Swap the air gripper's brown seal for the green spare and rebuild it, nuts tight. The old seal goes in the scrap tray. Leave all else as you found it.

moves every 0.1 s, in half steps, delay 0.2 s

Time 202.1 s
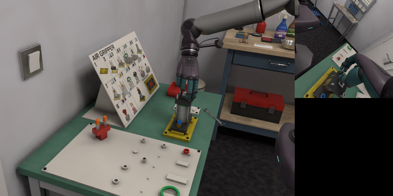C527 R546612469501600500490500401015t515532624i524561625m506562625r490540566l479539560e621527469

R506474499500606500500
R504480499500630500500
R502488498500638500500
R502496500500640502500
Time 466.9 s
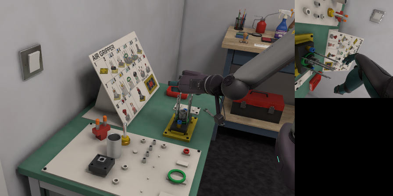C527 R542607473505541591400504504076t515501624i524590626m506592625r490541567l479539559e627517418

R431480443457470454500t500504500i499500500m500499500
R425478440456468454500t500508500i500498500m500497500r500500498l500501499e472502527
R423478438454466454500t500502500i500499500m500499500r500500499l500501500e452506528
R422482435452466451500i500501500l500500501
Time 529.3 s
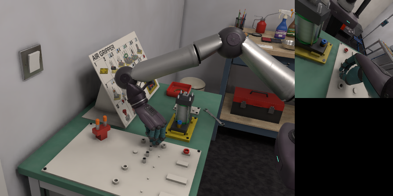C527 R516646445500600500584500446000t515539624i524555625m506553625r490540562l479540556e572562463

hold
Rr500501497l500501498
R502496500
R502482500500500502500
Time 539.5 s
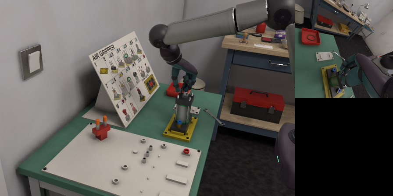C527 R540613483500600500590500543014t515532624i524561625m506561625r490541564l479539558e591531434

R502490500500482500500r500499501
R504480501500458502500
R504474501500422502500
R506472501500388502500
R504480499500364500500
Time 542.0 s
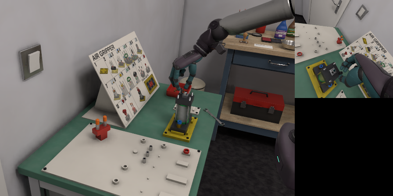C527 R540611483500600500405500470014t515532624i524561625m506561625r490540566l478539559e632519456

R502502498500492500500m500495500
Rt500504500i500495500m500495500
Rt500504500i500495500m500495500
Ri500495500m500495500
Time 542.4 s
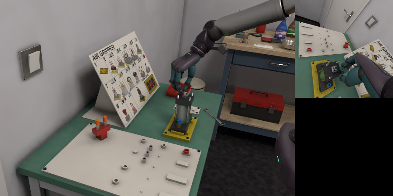C527 R540612483500600500409499457007t515535624i524557625m506557625r490540566l478539559e632520459

Rt500501499i500499499m500499499
Rt501506498i499498499m500497498r500501499l501500499
Rt501510497i499497498m499496497r500500497l501500497
R502498500500522500500t501511497i499496498m499495497
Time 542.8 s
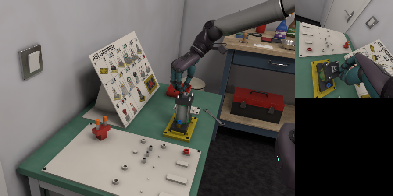C527 R540612483500600500410500457004t515536624i524554626m506555626r490540566l478539559e632520459

R502498498500552500500i499494498m500494497r500500497
R502498498500572500500r500500497l501501497
R502498498500578500500m500495498
R502498498500572500500r500500497
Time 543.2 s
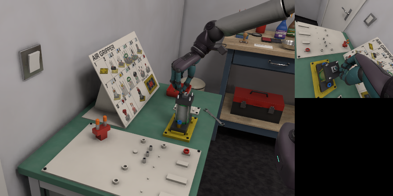C527 R540613483500600500404500472001t515538624i524554625m506554625r490540562l479539556e633518454

R502498498500566500500r500500497l500500498
R502498498502562502500
R502498498502560502500
R502498498502558500500r499501498l500501498
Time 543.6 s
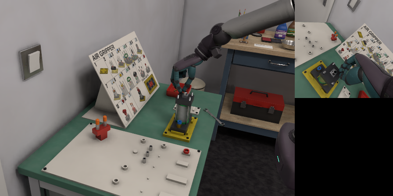C527 R540613483501600499401501511001t515538624i524554625m506554625r491540559l479540553e634516444

R502498498500556500500
R502498498500556500500
R502498498500558502500t501510497i498494498r500502499l500501499
R500498498500558502500
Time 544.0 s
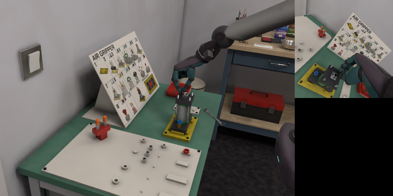C527 R540613483501600500409501541000t515538624i524554625m506554625r490541557l479541551e634515438

R500498498500558500500
R500498500500558500500
R500498500502558500500
R500498500502562500500
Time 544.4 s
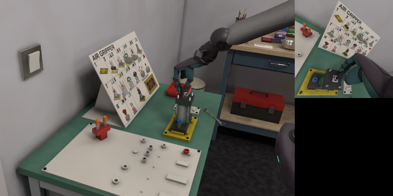C527 R540613483500600499426501567000t515539624i524554626m506554625r490542556l478542551e632515436

R500498500502566500500
R500498500500576500500
R500498500500588500500
R500498500500604500500
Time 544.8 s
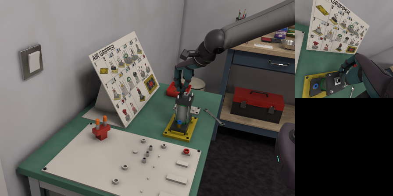C527 R540613482500600500453500588000t515539624i524554626m506554625r490542556l478542551e628516436

R502498500500622500500
R502498500500636500500
R502498500500646498500e381548519
R502498500500652498500
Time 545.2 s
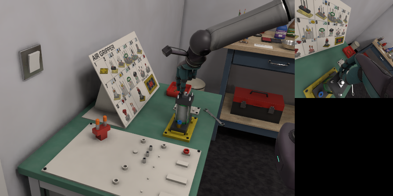C527 R540613482499600499508501600000t515538624i524554625m506554625r490542556l478542551e614519436

R502500500498652498500t500509497i499495498m500496498
R502498500498620498500t500504498i499498499m500498499
R502498500498574498500t500499500i500501500m500501500
Rt500497500i500503500m500503500
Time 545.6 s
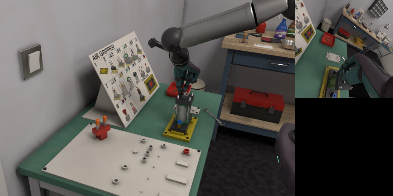C527 R540613483499600500578501562001t515538624i524553625m506554625r490542556l478542551e597528440

R502498498498514500500t500496500i500505500m500505500
Rt500495500i500507500m500507500r500498502l500499501
Rt500497500i500507500r500498506l500498505
Ri500504500m500503500l500499504
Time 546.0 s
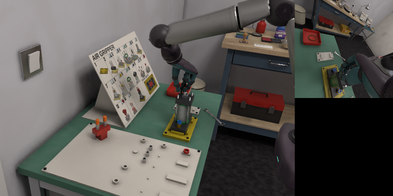C527 R540612483500600500590500543008t515534624i524557625m506558625r490542556l478542551e594530441

Ri500501500l501498504
Ri500499500r500500502l501499504
Rr500500502l501499504
Rr500500502l500501503
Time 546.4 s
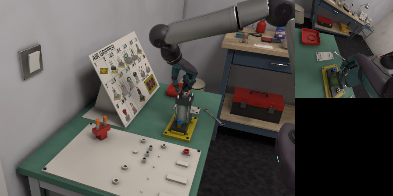C527 R540613482500600500590500543015t515532624i524562625m506562625r490540562l478539556e594530441

Rr500500502l500500502
Rr500500502l500500501
Rr500500502
hold
R504492501500486500500
R506484503500468500500
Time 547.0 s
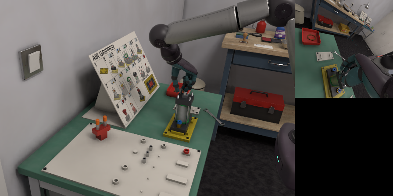C527 R540613482500600500590500543015t515532624i524562625m506562625r490540566l479539560e594530441

R506476501500432500500
R506474501500398500500
R504478501500370500500
R504486501502356500500
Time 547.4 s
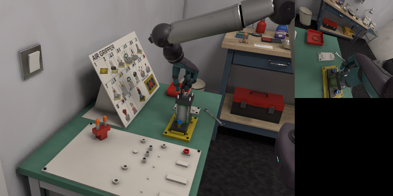C527 R540610483500600500579500562015t515532624i524562625m506562625r490540566l479539560e601526439

R504492501502352500500
R504496499502352500500
R504498499502360500500
R504498499502370502500
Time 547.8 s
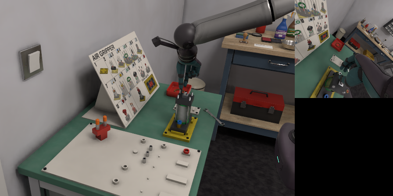C527 R540608483500600499514501599015t515532624i524562625m506562625r490540566l479539560e619518436

R504498499502384502500
R504498501502400502500
R504496502502412502500e539496507
R501496504501420504500
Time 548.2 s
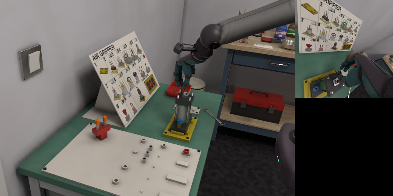C527 R540609482501600499446502584015t515532624i524562625m506562625r490540566l479539560e632515434

R503498506500424502500e521500525
R501496506499424504500
R501496506500424502500
R499496504499422504500e506504551
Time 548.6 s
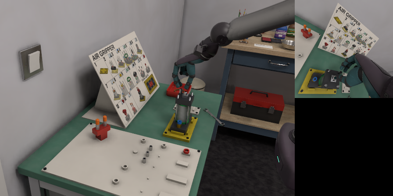C527 R541609482502600500415502553015t515532624i524562625m506562625r490540566l479539560e636515437

R500504502499412504500
R500510502499402504500
R500516502499398504500
R500520502499400504500
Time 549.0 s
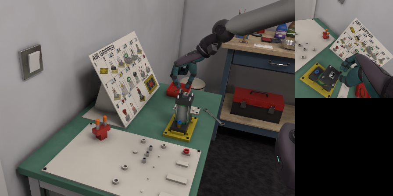C527 R541609483502600500401502512015t515532624i524562625m506562625r490540566l479539560e636516447

R500518502500422502500
R502512502500452502500i500499500m500499500
Rt500504500i500495500m500495500
hold
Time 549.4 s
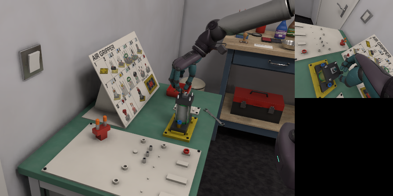C527 R540612483500600500407500463015t515532624i524562625m506562625r490540566l479539560e635521462

Rt500504500i500495500m500495500
Rt500504500i500494500m500495500
Rt500504500i499499500m500495500
Rt500504500m500499500
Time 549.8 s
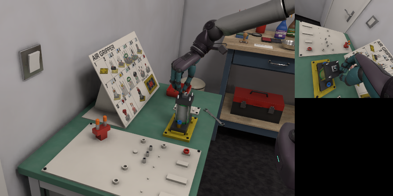C527 R540613483500600500410500457006t515536624i524557626m506557625r490540566l479539560e634521463

Rt501502499i499496499m500498499
Rt501506498i499493498m500497498r500500498l500500499
Rt501509496i499490497m500494497r500500497l501500497
Rt501510496i498492497
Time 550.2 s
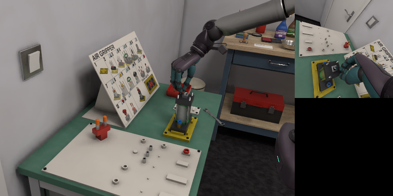C527 R540613483500600500410500457003t515538624i524556626m506555626r490540566l479539560e634521463

R502500498500520500500t501510497m499494497r500500497l501501497
R502500498500548500500t501510497i498494498m499494497r500500497l501501497
R502498498500570500500
R502498498500576500500r500500497l500500498
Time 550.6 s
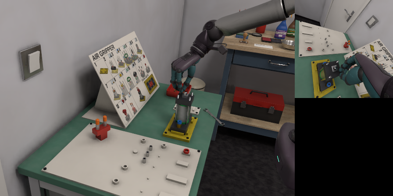C527 R540613483500600500408500462000t515538624i524553625m506554625r490540562l479539556e635520460

R502498500500574502500l500500498
R502498500500566502500
R502498500502562502500m500495498r500501498l500501498
R502498500500558500500
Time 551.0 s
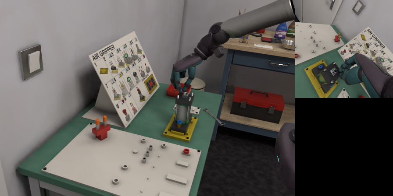C527 R540613483500600500400500501000t515539624i524553626m506554625r490540559l479540553e635517448

R502498500500558500500
R502498500500558500500r499501498l500501499
R502498500500558500500
R502498500500558500500
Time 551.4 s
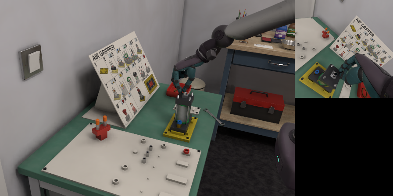C527 R540613483500600500406501533000t515539624i524553626m506554625r490541558l479541552e634516441

R502500500500558500500r500502499
R502498500502558500500
R502498500502558500500
R502498500502558502500
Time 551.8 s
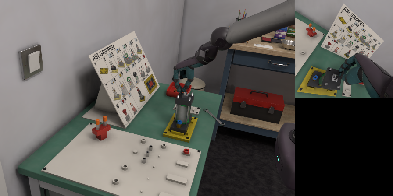C527 R540613483501600499420501561000t515539624i524554626m506554625r490542556l478542551e633515437

R502498502502562502500
R502498502502566502500
R502498502502574500500
R502498502500586500500
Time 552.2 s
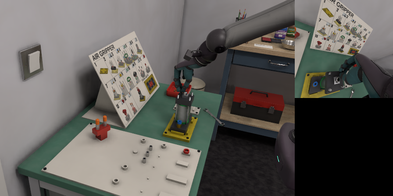C527 R540613482500600500444500583000t515539624i524554626m506554625r490543556l478542551e630516437

R502498502500602500500
R502498500500620500500e408526522
R502500500502634500500
R502500500500644500500
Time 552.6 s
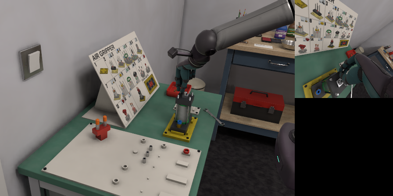C527 R540613483500600499489501599000t515538624i524553626m506554625r490543556l478542551e620518438

R502500500500650498500
R502500500500652498500t500510496i499495498m500496498
R502500500500624498500t500505498i499498499m500498499
R502498500500578498500t501500500i500501500m500501500
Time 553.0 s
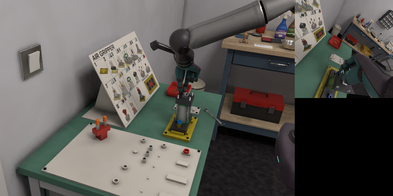C527 R540613483499600500563501578000t515538624i524553626m506553625r490543556l478542551e602525442

R504498499498538500500t500498500i500503500m500503500
Rt500496500i500505500m500504500
Rt500494500i500508500m500507500r500498502l500499501
R502500500i500508500r500499504l500499503
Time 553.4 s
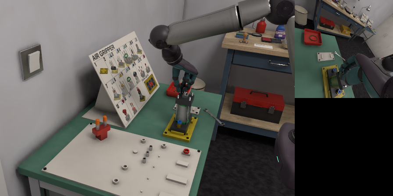C527 R540613483500600501590500544005t515536624i524555626m506555625r490543556l478542551e595529444

Rt500498500i500504500r500498507l500499503
Rt500501500l501498506
Ri499499500r500500504l500500503
Rr500500502l500500503
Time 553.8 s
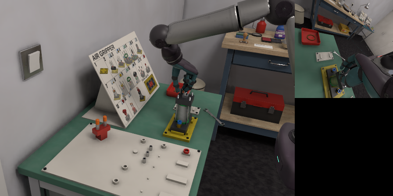C527 R540613483500600500590500543016t515531624i524563625m506561625r490541561l478540554e595529444

Ri500499500r500500502l500500502
Rl500500502
Rr500500502l501500501
Rr500499501l501500501
Rr500499501
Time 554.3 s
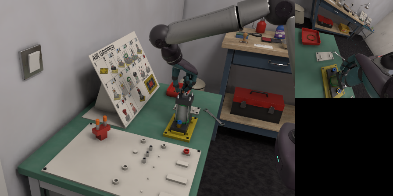C527 R540613483500600500590500543014t515532624i524561625m506562625r490541566l479540559e595529444

R502492500500488500500
R502484500500470500500
R502476500500438500500
R504474501500402500500
R504476501500374500500e601448481
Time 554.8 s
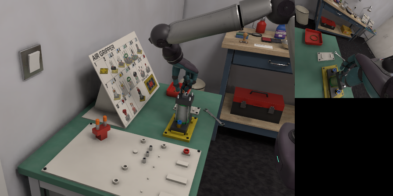C527 R540611483500600500583500555014t515532624i524561625m506562625r490540566l479539559e598528443

R504484499502356500500
R504492499502352500500
R504496499502350500500
R504498499502358500500
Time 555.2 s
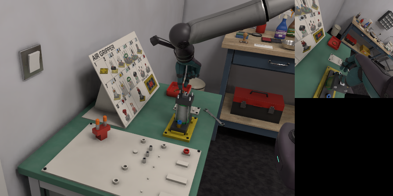C527 R540608483500600499526501597014t515532624i524561625m506562625r490540566l479539559e615519440

R504498499502370502500
R504498501502382502500
R504496501502398502500
R502496502502410502500e542496501
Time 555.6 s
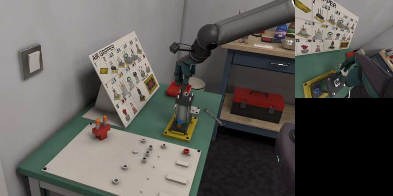C527 R540609482501600499454501589014t515532624i524561625m506562625r490540566l479539559e630516436

R501496504502418502500
R501498506500422502500e523500525
R501496504499422504500
R501496504499422504500
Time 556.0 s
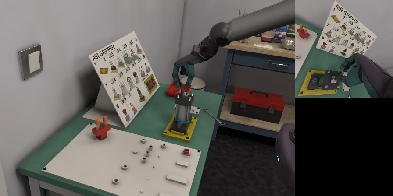C527 R541609482502600500418502557014t515532624i524561625m506562625r490540566l479539559e636515437

R501498504499420504500e511508558
R499504504499408504500
R499510504500396502500
R499516504499394504500
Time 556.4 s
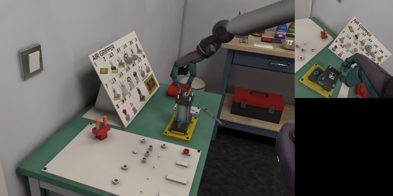C527 R541609483502600500401502517014t515532624i524561625m506562625r490540566l479539559e637516445

R500520502498402504500
R502518502498428504500
Rt500503500i500496500m500497500
Rt500504500i500495500m500495500
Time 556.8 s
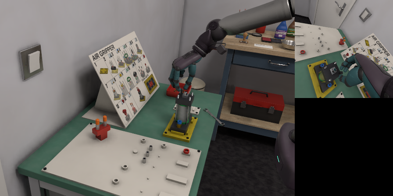C527 R540612483500600500406500465014t515532624i524561625m506562625r490540566l479539559e637522464

R502500498500494500500t500504500i500494500
Rt500504500i500494500m500495500
Rt500504500i500497500m500495500
Rt500499500i499500499m500495500
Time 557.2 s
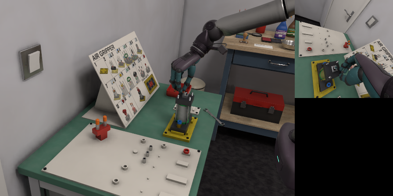C527 R540613483500600500410500457005t515536624i524556626m506557625r490540566l479539559e637523467

Rt501501500i499497499m500499500
Rt501506498i499495498m500499498r500500499
R502500500500502500500t501510497i499493498m500498498r500500497l500500497
R502500498500524500500m500497498
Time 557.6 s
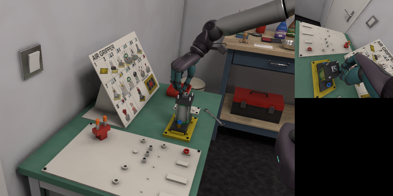C527 R540613483500600500410500457003t515537625i524555626m506554626r490540566l479539559e637523467

R502498498500554500500r500500497
R502498498500572500500r500500497l501501498
R502498498502578500500l501501498
R502498498502572502500r500500497l501501498
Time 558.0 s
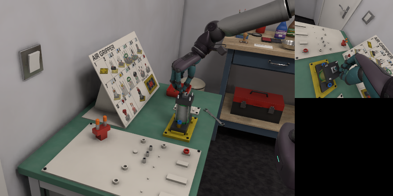C527 R540613483501600500403500478001t514538624i524553625m506554625r490540562l479540556e637520460

R502498498502566502500i499496499r500500497l500500498
R502498500500560502500
R502498500500558500500m500496498r500501498l500500498
R502498500500558500500m500497499r500501498
